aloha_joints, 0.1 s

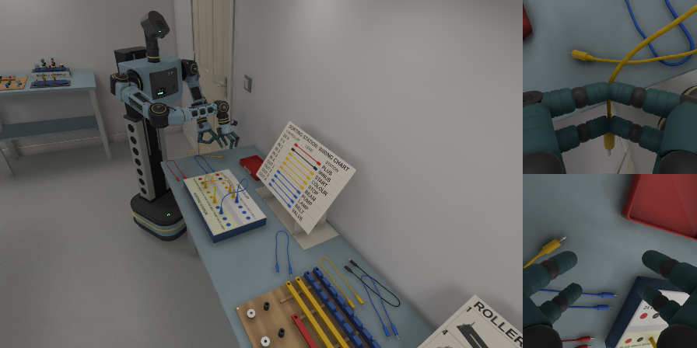R joints 73 9 -79 75 55 -89 73, 558 0 102, 29 -5 -96, 94 -16 29, 57, tips 19 -37 119, 19 36 119, -19 36 119, -19 -36 119. L joints 6 16 -46 126 -1 -87 82, 408 20 50, 53 -22 -82, -75 -57 -34, 0, tips 19 4 108, 19 -6 108, -19 -7 107, -19 6 107. Torso joints 692. Base. Camera 1306 -1070 862, -36 73 -58, 86 50 9
[0.097, 0.276, -0.799, 2.203, -0.010, -1.515, 1.427, 0.00, 0.019, 0.004, 0.108, 0.019, -0.006, 0.108, -0.019, -0.007, 0.107, -0.019, 0.006, 0.107, 1.268, 0.158, -1.371, 1.313, 0.959, -1.545, 1.272, 0.51, 0.019, -0.037, 0.119, 0.019, 0.036, 0.119, -0.019, 0.036, 0.119, -0.019, -0.036, 0.119, 0.692, 0.000, 0.000, 0.000]

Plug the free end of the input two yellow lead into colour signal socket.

[-0.070, 0.220, -0.711, 2.253, -0.145, -1.423, 1.711, 0.00, 0.019, -0.008, 0.096, 0.019, 0.013, 0.089, -0.019, 0.010, 0.090, -0.019, -0.011, 0.090, 1.265, 0.126, -1.374, 1.304, 0.950, -1.550, 1.293, 0.51, 0.019, -0.037, 0.119, 0.019, 0.037, 0.118, -0.019, 0.037, 0.119, -0.019, -0.037, 0.118, 0.692, 0.000, 0.000, 0.000]
